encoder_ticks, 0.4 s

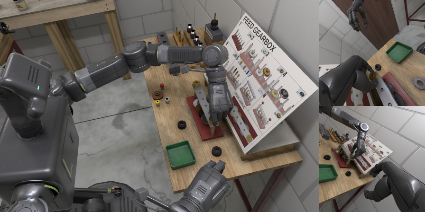R joints 88 70 -60 118 -91 42 -172, 517 -190 166, 37 34 -86, 64 58 50, 51, tips 15 14 124, 23 79 126, 6 79 125, -10 40 66, -21 39 59. L joints 107 19 -82 54 121 -83 -58, 601 53 109, 0 0 -100, 9 100 0, 13, tips 16 -27 124, 15 -66 125, 7 -45 63, -10 -43 56, -22 -42 50. Torso joints 184. Base. Camera 404 -448 782, 2 67 -74, 98 -14 -10
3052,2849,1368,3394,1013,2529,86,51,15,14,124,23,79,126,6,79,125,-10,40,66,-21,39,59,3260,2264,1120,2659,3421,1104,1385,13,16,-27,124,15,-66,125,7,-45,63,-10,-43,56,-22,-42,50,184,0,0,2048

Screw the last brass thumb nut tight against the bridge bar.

3054,2849,1369,3395,1013,2530,86,51,15,15,124,23,80,125,6,78,125,-10,40,66,-21,39,59,3266,2283,1108,2694,3416,1136,1436,17,16,-25,124,15,-69,126,7,-45,63,-10,-43,56,-22,-42,50,183,0,0,2048
